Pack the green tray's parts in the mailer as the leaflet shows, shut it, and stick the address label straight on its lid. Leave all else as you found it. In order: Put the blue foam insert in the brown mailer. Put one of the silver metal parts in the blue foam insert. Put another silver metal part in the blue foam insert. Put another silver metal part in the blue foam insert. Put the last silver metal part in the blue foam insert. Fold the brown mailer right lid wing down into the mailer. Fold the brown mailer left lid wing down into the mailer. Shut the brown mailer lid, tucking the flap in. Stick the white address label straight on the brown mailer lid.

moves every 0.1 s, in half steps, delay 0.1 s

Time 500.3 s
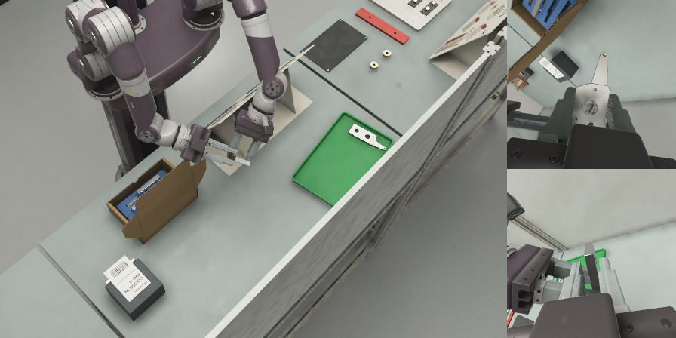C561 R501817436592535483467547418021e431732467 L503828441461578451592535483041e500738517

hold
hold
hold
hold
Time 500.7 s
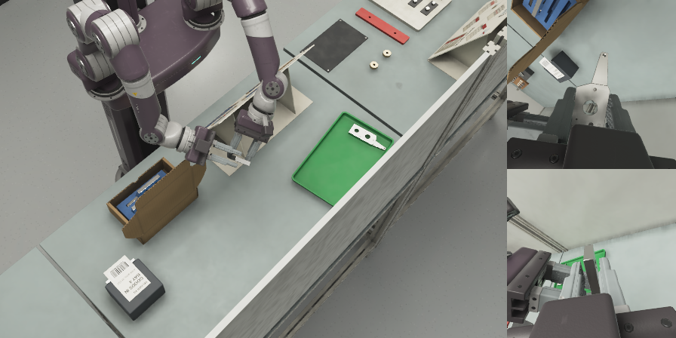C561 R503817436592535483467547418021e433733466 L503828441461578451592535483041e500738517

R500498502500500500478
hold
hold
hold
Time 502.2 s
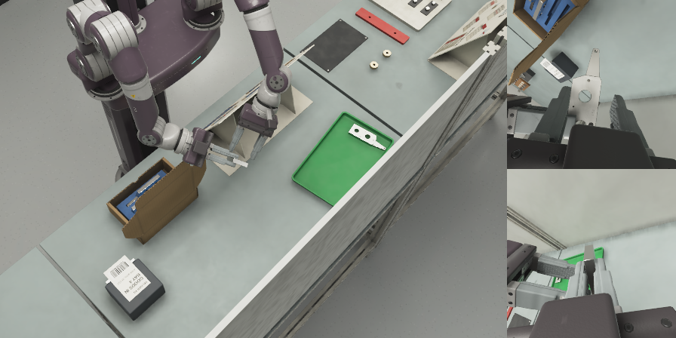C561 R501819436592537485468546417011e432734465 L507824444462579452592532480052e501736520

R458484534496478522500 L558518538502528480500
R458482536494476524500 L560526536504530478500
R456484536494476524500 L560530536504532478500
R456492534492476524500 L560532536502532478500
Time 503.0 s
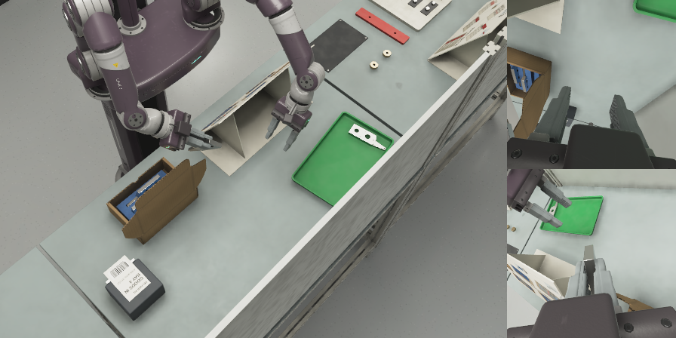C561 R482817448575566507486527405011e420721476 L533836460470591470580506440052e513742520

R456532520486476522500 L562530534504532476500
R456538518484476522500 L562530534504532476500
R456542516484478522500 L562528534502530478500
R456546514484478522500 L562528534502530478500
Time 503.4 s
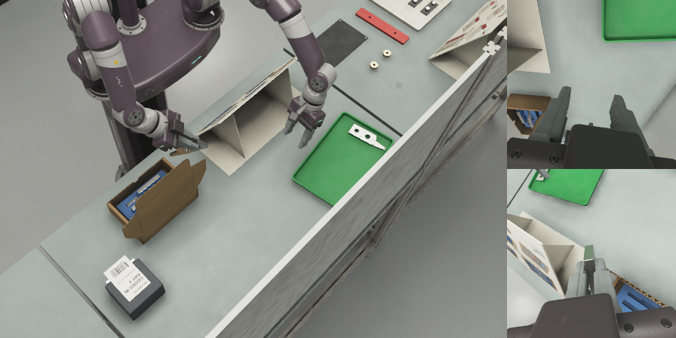C561 R472824451562577511500514401011e419720477 L546842467479595478564496423052e518746521

R458550514484478520500 L562528534502532476500
R458552512482478520500 L562528534502532476500
R458552510482478520500 L562528532502530478500
R460550508484476520500 L562528532502532478500
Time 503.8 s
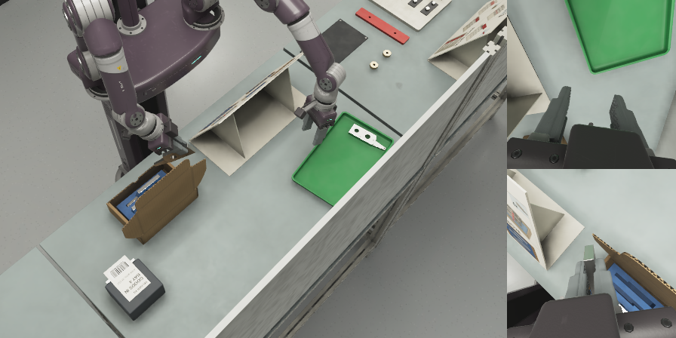C561 R463835453549587510515503401011e420722475 L560848474491598483543489410052e523750522

R462548504484476520500 L564528532502532476500
R464548502484476520500 L562528532502530476500
R466546500486476520500 L562528532502530478500
R470544498488476522500 L562528530502532478500
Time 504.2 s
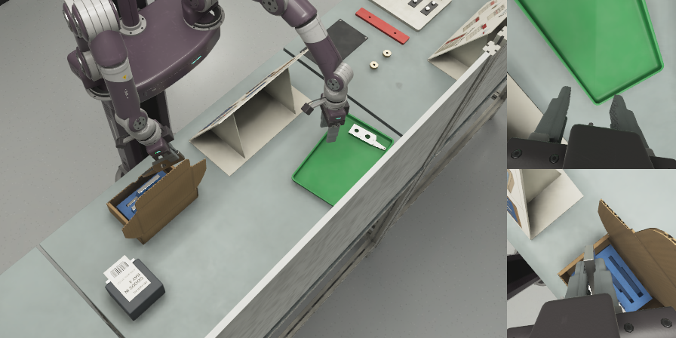C561 R456846454535594507533495406011e423726471 L574855481503599485519485403052e528755524

R474542494488474520500 L562528532502532476500
R476540490490474520500 L564526530502530476500
R478538488490474520500 L562526530502530476500
R482536486492474520500 L562526530502532476500
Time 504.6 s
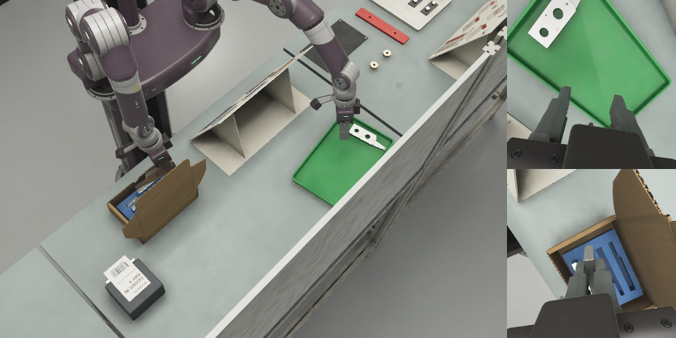C561 R450856452519598505552494415011e428731465 L588861488516598485493486401052e533760526

R482534484492474520500 L560528530502532478500
R486536482492476518500 L562526530502530478500
R492540480494478516500 L562526530502530476500
R500542480496482512500 L562526530502532476500
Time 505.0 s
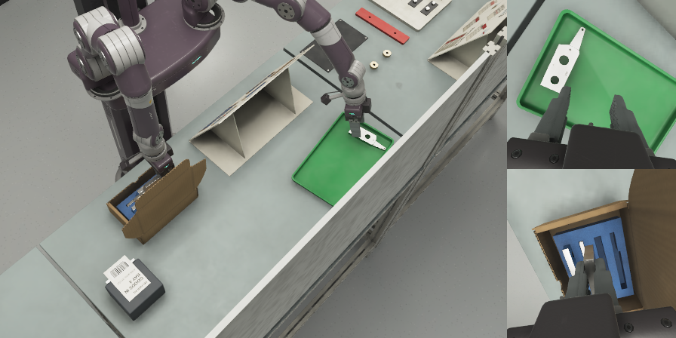C561 R447864447504600502568498427011e436737457 L601867495527595482468491406052e538766530

R510542482496492506500 L562528528502532478500
R512540486498498502500 L552538524502526480500
R506540494 L534554518500518486500
R500530498 L516550510500510492500
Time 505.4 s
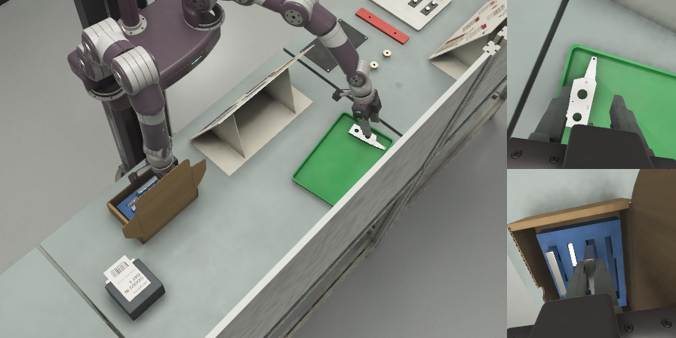C561 R449874444500600500573501431011e443746451 L613875500536590477448499414052e543776535

R498512502 L504526504
R496500502
hold
hold
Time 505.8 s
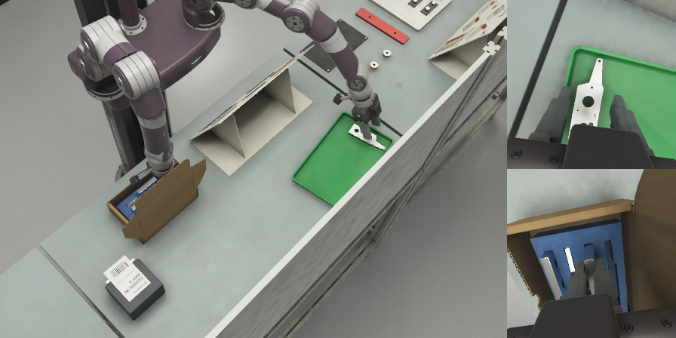C561 R449877444500600500573500431011e443750451 L615881501537590476446500416052e545783536

L498498502
hold
hold
R496498500
hold
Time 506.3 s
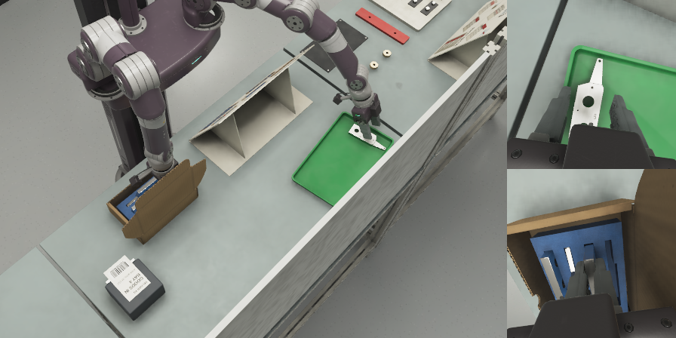C561 R449877444500600500573500431011e443750451 L615881501538590476446500416052e545783536

hold
hold
R498504502500502500500 L498508500
R498508502 L498520500
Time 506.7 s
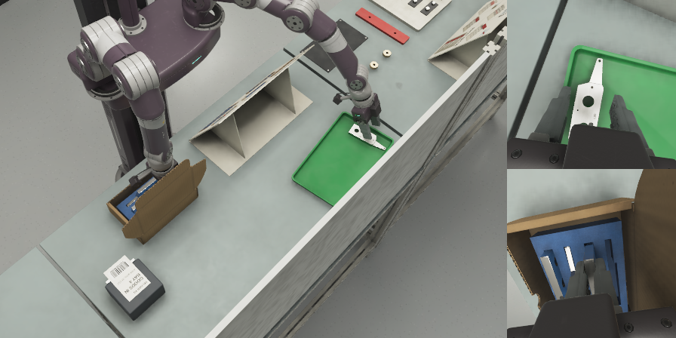C561 R449877443500600500573500431011e443750451 L615881501538590476446500416052e545783536

R496512500502502502500 L498528498498502498500
R498514500 L498530498
R498518500 L500526500
R498520502 L498522502
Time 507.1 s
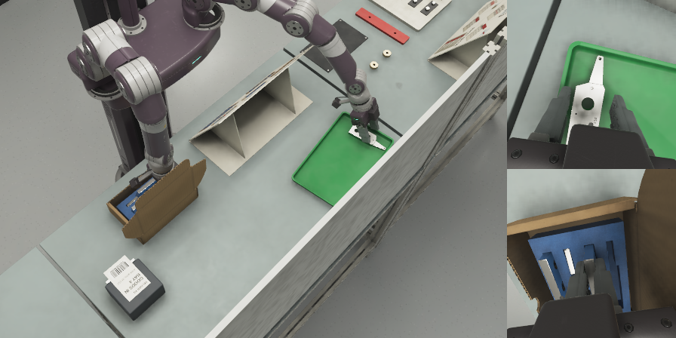C561 R449880443499600502572502430011e444753449 L615886500538589475445500416052e545788536

R498520502 L498518502
R498518502 L498516500
R498510502 L498510500
hold
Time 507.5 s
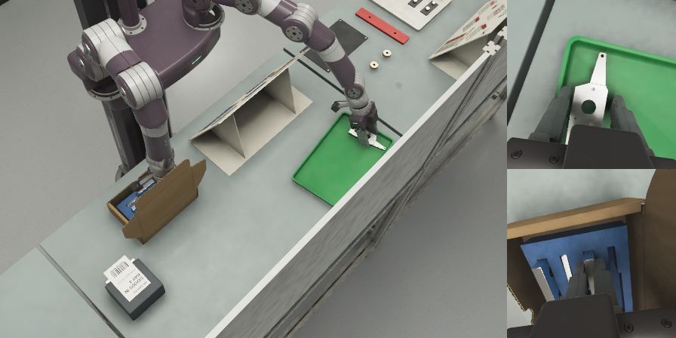C561 R449884443499600501572502430011e444758449 L615891500538589475445500416052e545793535

hold
hold
hold
R498502500500500500510 L496498502500500500478
hold
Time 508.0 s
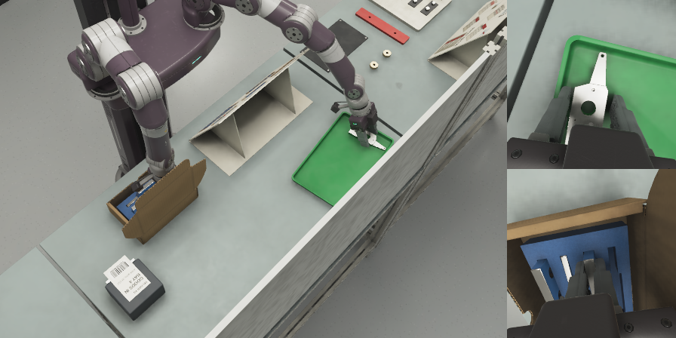C561 R449885443499600501572502430011e444758449 L615892500538589475445500416052e545794535

hold
R498498502
R498490502 L500490500
R498478502 L500476500
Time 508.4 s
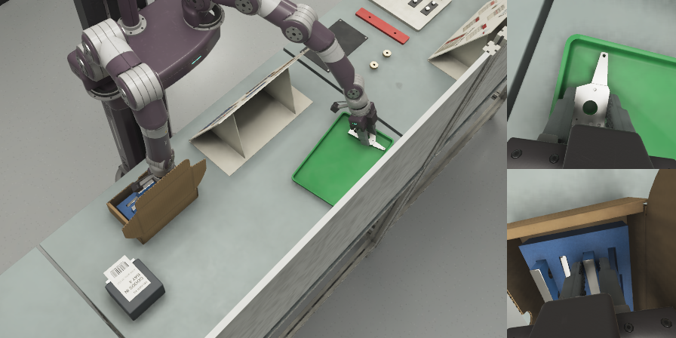C561 R449885443499600501572502430021e445758449 L615892501538589475445500416041e545793536

R498464502 L492456498500496502500
R496450502500502498500 L476444492500490506500
R498446504504506494500 L460442484500482512500
R500450510508512488500 L444454478500474518500
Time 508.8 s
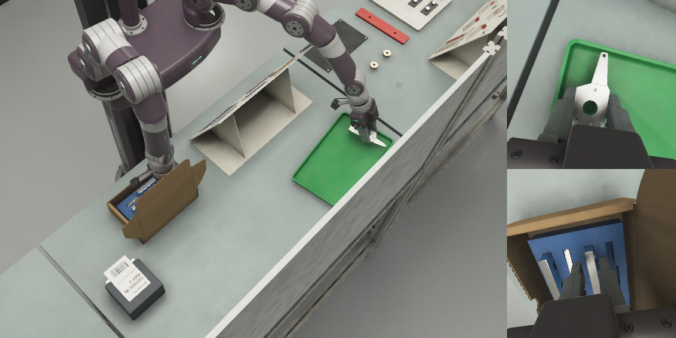C561 R449877443499600501571501430021e444751450 L613884499537590476448498414041e544785534

R502458512510518484500 L436464472498470522500
R504464514512522482500 L434468470498470522500
R506466516512522480500 L434470472498470522500
R506468516512522480500 L434470472498470522500
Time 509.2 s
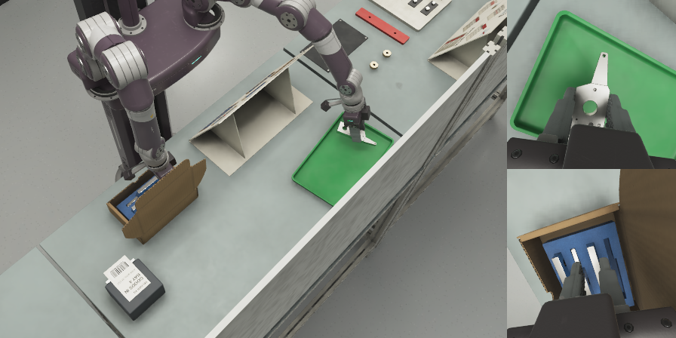C561 R450868446511599507562499422021e437742453 L601876494528594481468491406041e540774529

R508468516512522480500 L434468470498470522500
R512466516512520480500 L434468470498470522500
R514462516512520480500 L434468470498468522500
R516460518512522480500 L434468470498468522500
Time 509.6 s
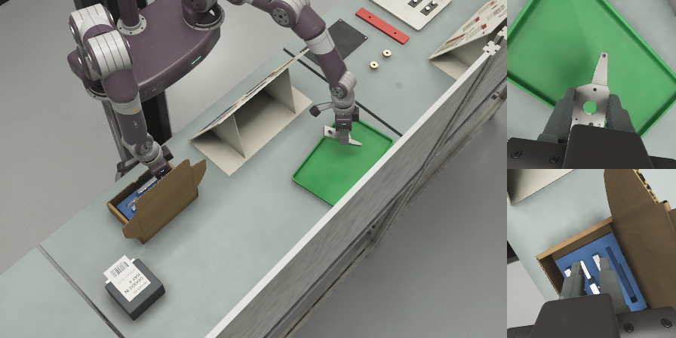C561 R453861449527596512548498412021e429738456 L587870487517597485492486401041e535766525

R520460520512522480500 L434468470498470524500
R524458524512522480500 L434468470498470524500
R528454524512520480500 L434468470498470522500
R530452524512520480500 L436466468496470522500
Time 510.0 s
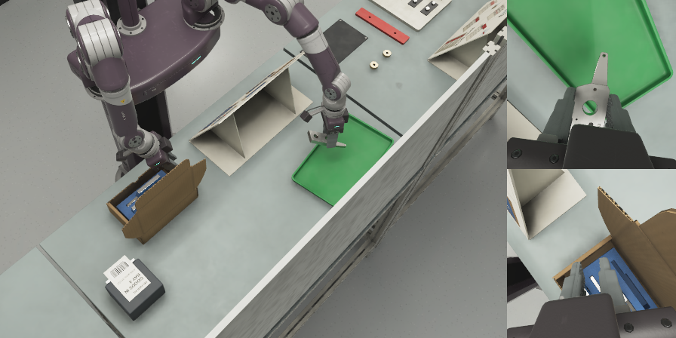C561 R457852453542589515532500405021e424733461 L573864480504599486517485403041e529761521

R532452522512522480500 L436466468496468522500
R532452518512522480500 L434466468498468522500
R532454512512520480500 L434468470498470522500
R532456506512520480500 L434468468498470522500
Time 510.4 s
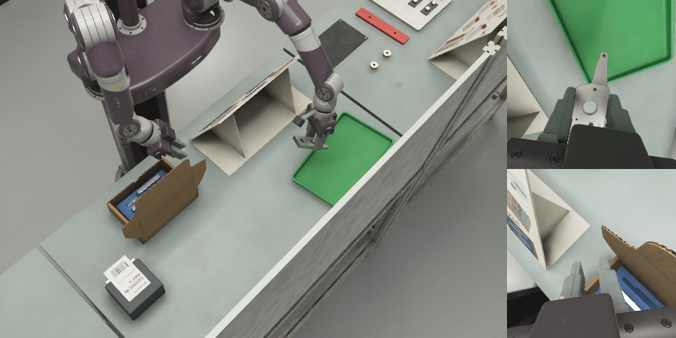C561 R464842457557581514517505402021e422729468 L559857473493598484542488410041e524755519

R532458500512522478500 L434466468498470522500
R532460494512522478500e492502518 L434466468496470522500e488488496
R530462488512520480500 L436466468496468522500e480482494
R530464484512520480500 L436466468498468522500
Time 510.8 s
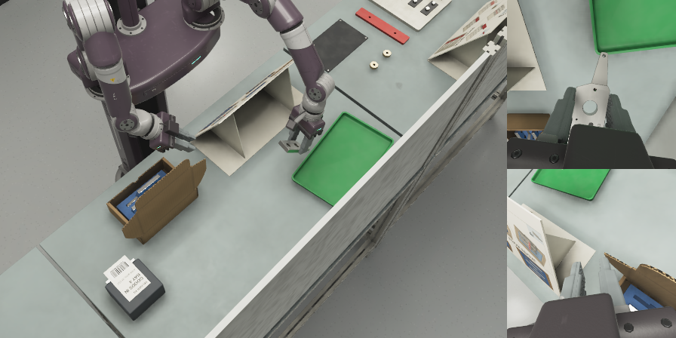C561 R471833457570571510501513401021e420727472 L546850465482596479562495422041e519751518

R530466480512522480500 L434466466498470522500
R528468478512522480500 L436466466496470522500
R528468474510522478500 L436464468496470524500
R528468472510522478500 L436464468496470522500
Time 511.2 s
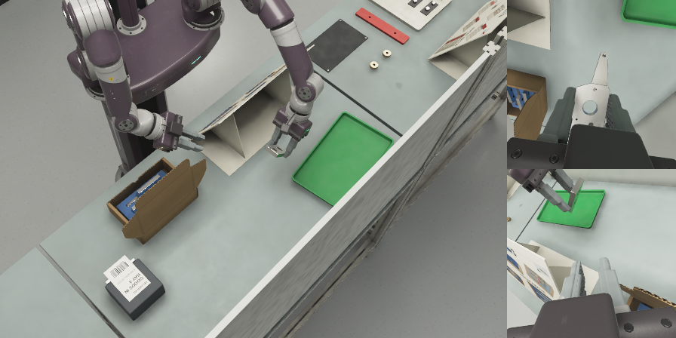C561 R478826452580559504488523403021e420727472 L532843458473592472579504438041e514747517

R528468470510522480500 L436466468498468522500
R526470470510520480500 L438464468498468522500
R526470470510522480500 L438464466496470522500
R526470468510522480500 L438466466496470522500
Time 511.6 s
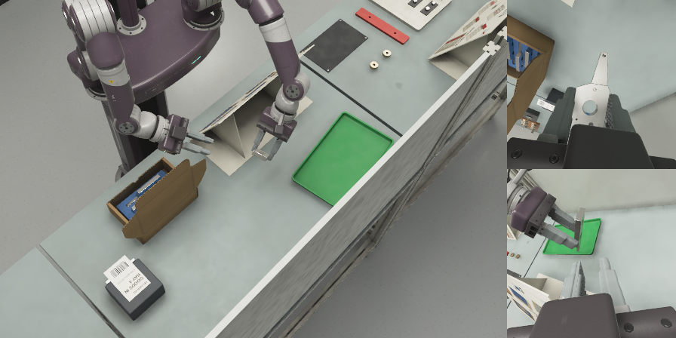C561 R485819446588547495477534409021e422728471 L519836450466586463589517458041e508742517

R532474472510520482500 L438464468496470522500
R542484474508516484500 L438464468496470522500
R536492482506512490500 L452472476498476518500
L476486488
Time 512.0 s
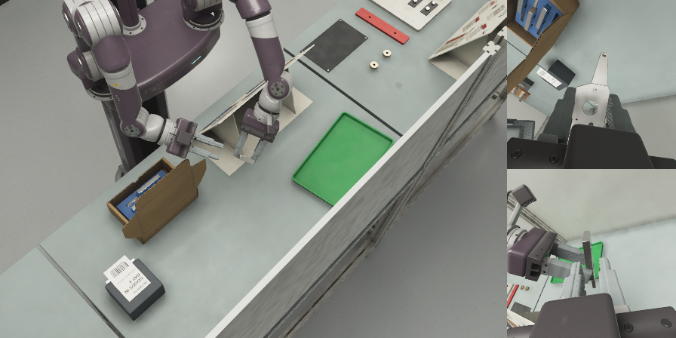C561 R492814439592536485469544416021e425730470 L506829442462580452593531478041e502738517

R502498502 L494494498
hold
hold
hold
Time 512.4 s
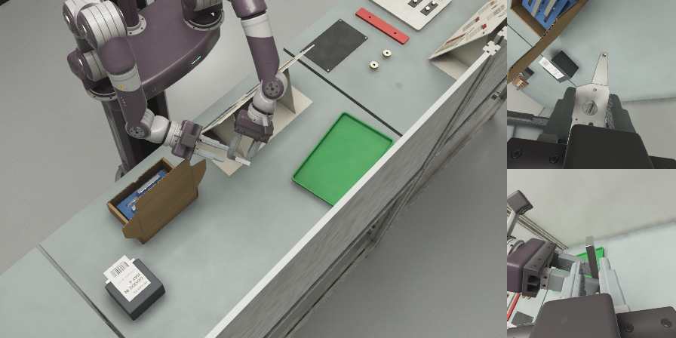C561 R495814437592535483467546417021e426730469 L503828441462578451592534482041e500738517

R508502500
R516504498500500498500
R524506496502500498500
R526508496
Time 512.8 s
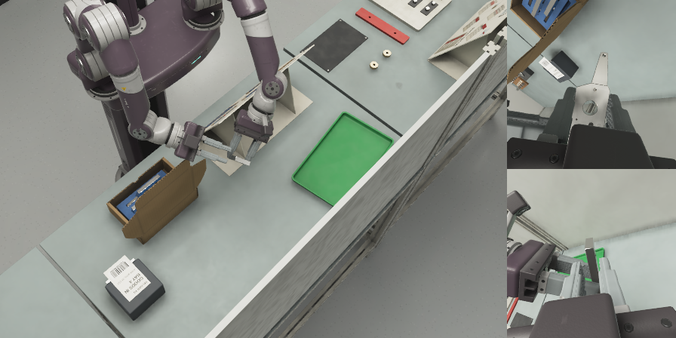C561 R497815437592534483468546417021e428731468 L503828441462578451592534483041e500738517

R528508496
R524508498
R514504500
hold
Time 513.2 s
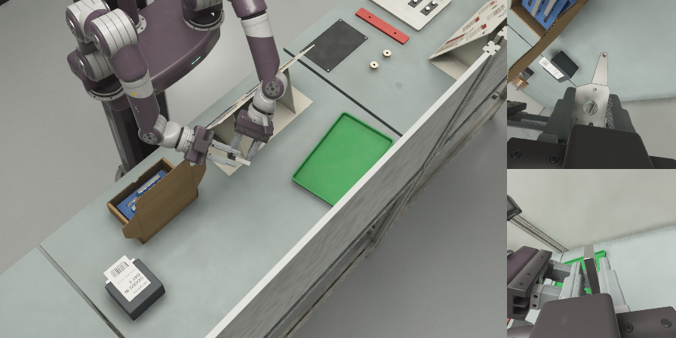C561 R503817436593534483468547418021e432733467 L503828440462578451592534482041e500738517

hold
hold
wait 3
R500496504
hold
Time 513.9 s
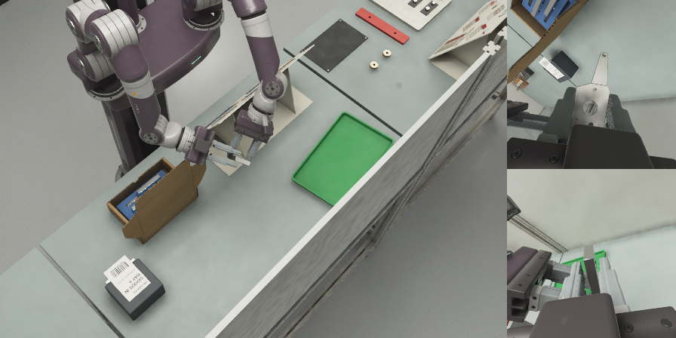C561 R503817436592534483468547418021e433734466 L503828441462578451592534482041e500738517

hold
hold
R500498502500500500478
hold
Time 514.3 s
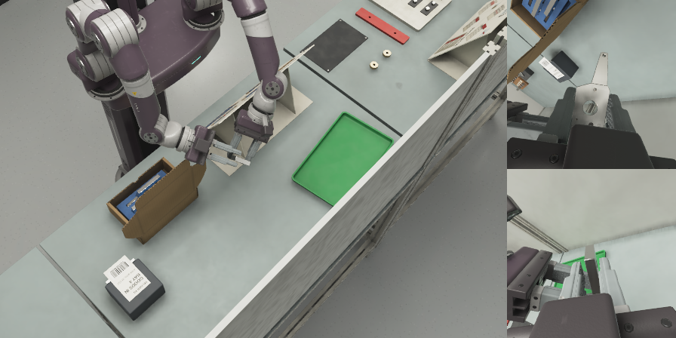C561 R503817436592534483468547418017e432734467 L503828441462578451592534482041e500738517

L500498502498498500500
hold
hold
hold
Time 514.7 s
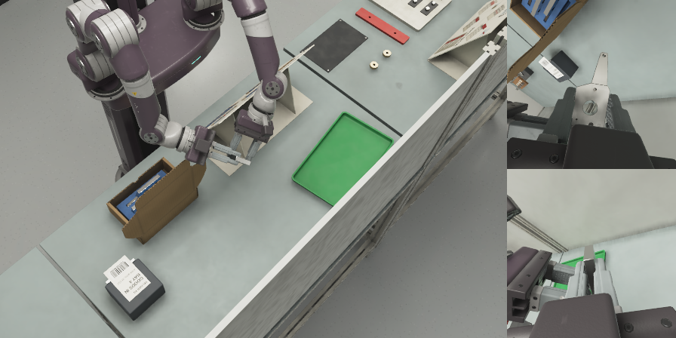C561 R503817436592534483468546417011e433734467 L503828441462578450592534483041e500738517

R498498502 L498498502500500500510
L498498502500500500509
hold
hold
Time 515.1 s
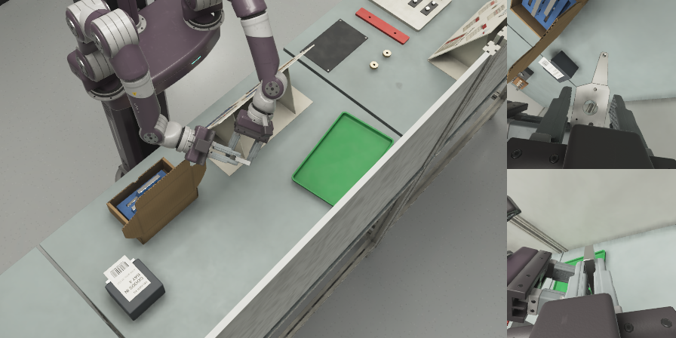C561 R503817436592534483468547418011e432734467 L503828441462578450592534483050e500738517

R498502500 L502492506
R494508496 L508480514
R478504492506504502500 L520470526500504496500
R452494490516512506500 L534468538500512490500
R434484490524518508500 L542472546500520484500
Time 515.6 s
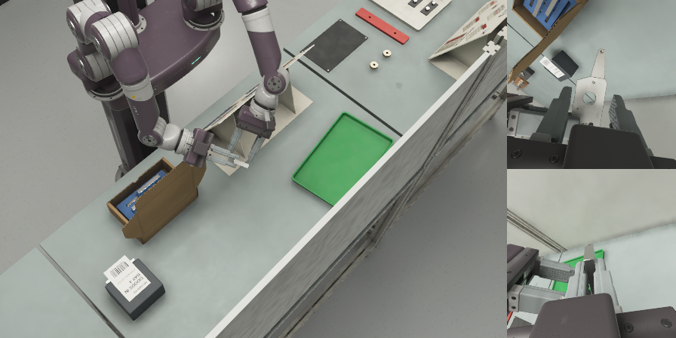C561 R501818434592535483467548419011e432734465 L505824443462578451593533482050e500735520

R428476490528520510500 L544480546500526480500
R426472489528522510500 L546486542500528478500
R426472489530522510500 L546490540502528478500
R428472490530522510500 L548490542502528476500
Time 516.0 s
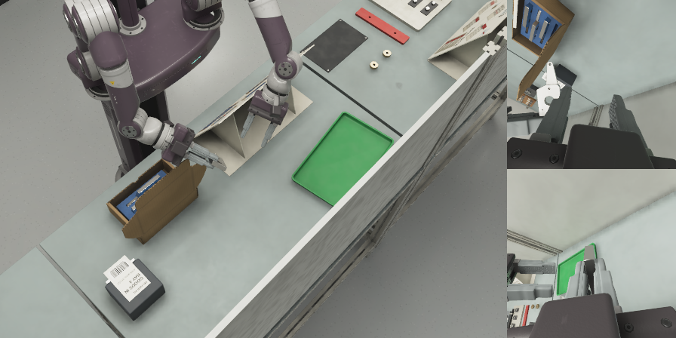C561 R486814431586545478452559435011e422726471 L514819452465583457592520466050e502732525

R428474490530522512500 L546490542500528476500
R426478491528522512500 L546490542500528476500
R424482491528524510500 L548488542502528476500
R424488493526526510500 L548488542502528476500
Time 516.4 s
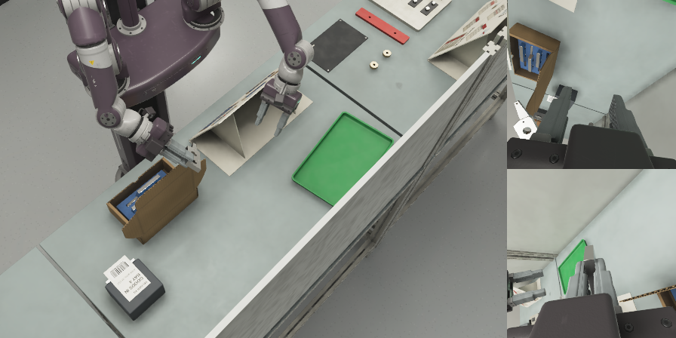C561 R470809429578558476438566458011e413718480 L524818461472589463585505447050e504730529

R424498493526528510500 L548488540502526478500
R424510495524530510500 L546488540500526478500
R424522495522530510500 L548488540500528476500
R426536497518532508500 L546488542502528476500
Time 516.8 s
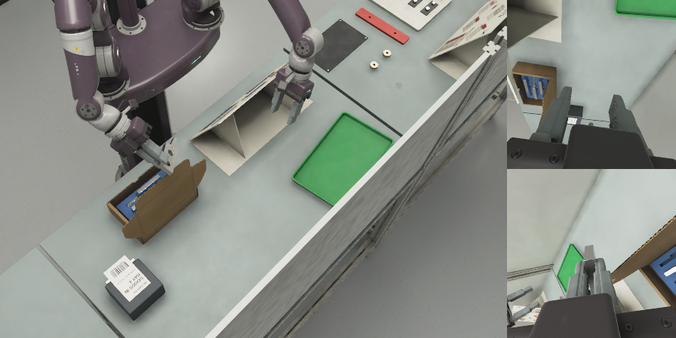C561 R454809427568568473427567485011e409715485 L535815469481593468572492431050e505728533

R426554501514534508500 L548488542502528476500
R430568504510536510500 L548488540500528476500
R436574504508538510500 L548488540500528476500
R448576506508538512500e496530474 L548488540502528476500e500494510
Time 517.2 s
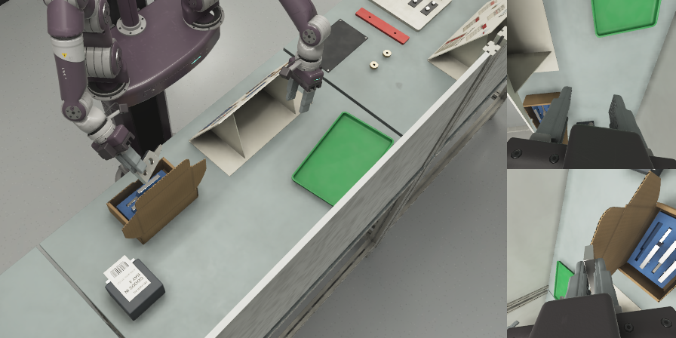C561 R438820426557575465423563510011e407717481 L545813478491596472554481418050e505726537

R458572508510536514500e502532482 L548486540502528476500e500494508
R470562508512534516500e510528484 L538490532500532478500e500494510
R484554508514532516500 L518494518500544482500
R496548510516530516500e528516476 L502498506502560482500
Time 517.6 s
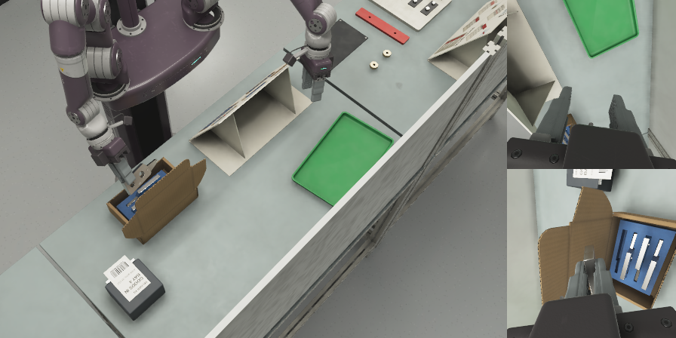C561 R429835427539582458424554535011e407723475 L555810486501596473531474408050e506725541

R504542508518530518500e536514474 L498498500502576478500e500496498
R508542508520526518500e538518476 L498500500502586476500e500496498
R508546508524522516500 L500500502502590476500
R506550508528514516500e532530456 L500498504502592476500
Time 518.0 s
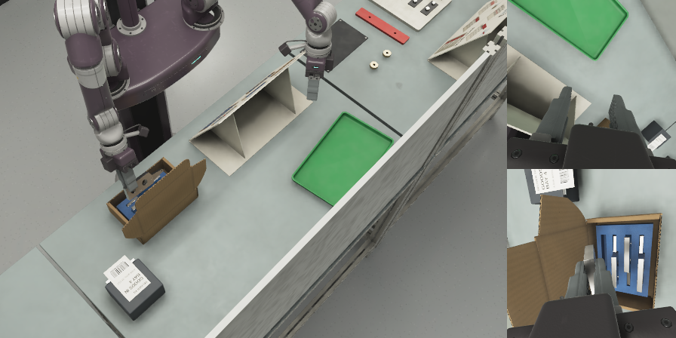C561 R429846428518591463427538557011e414727470 L555810486502596473475475407050e506724541

R504552508532506514500e532530432 L498498502502590476500
R502546506530502510500 L498498502502578478500
R498534502520500506500e520518430 L498498500502554484500e498510504
R498524502514500504500e516512440 L498498502500538490500
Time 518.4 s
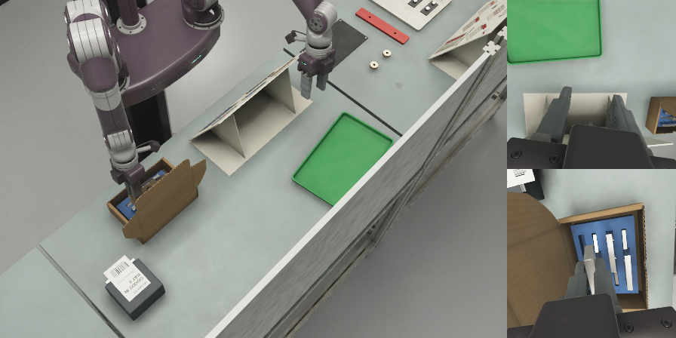C561 R430857429505598483429515568011e421734458 L555811486502596473420486442050e506723540

R498520504512500504500e516512448 L496498504500532492500e496510502
R500514500512500504500 L498498504500532492500
R500520500512500504500 L500498504502536490500
R512528490510500502500 L500496502502556484500
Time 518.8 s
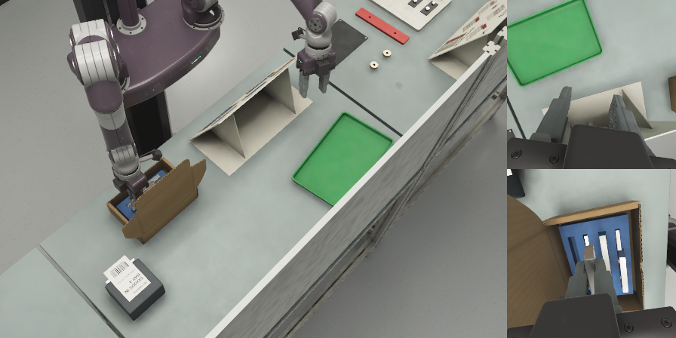C561 R430862429502600494428506569011e424737447 L555811486502596473406493466050e505725541

R526536478508500502500 L498500502502578480500
R534532470 L500500502502588476500
R532528472 L500498502500590476500
R520534482 L498498504500592476500
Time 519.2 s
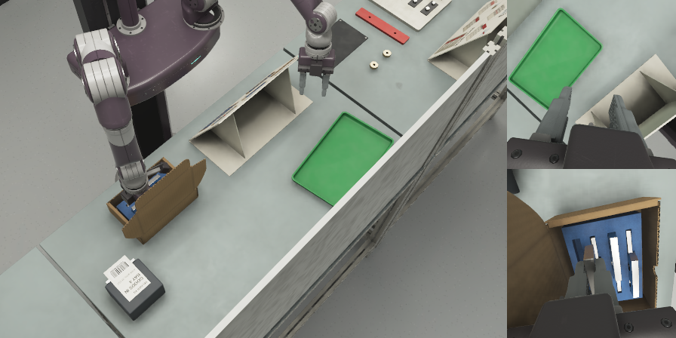C561 R435869424499600500428499569011e429744441 L555811486502596474402508519050e505725541

R510538494 L498498504502584478500
R502524500 L498498504502552486500
R500506500 L500498502500518494500
Re504500482 L500498502
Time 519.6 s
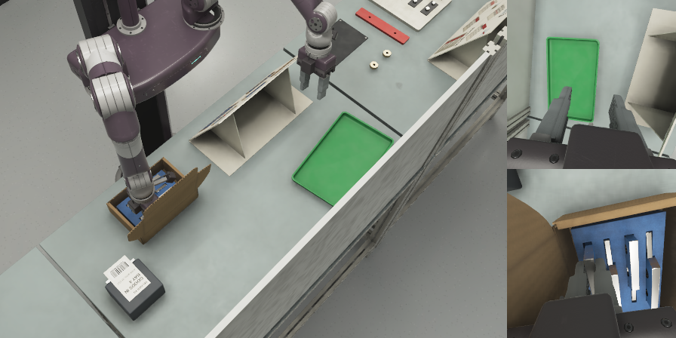C561 R438877422500600499428500569011e432751437 L555810486502596474430520568050e505726541

R500498502
hold
R500498502502500500500
R500502502
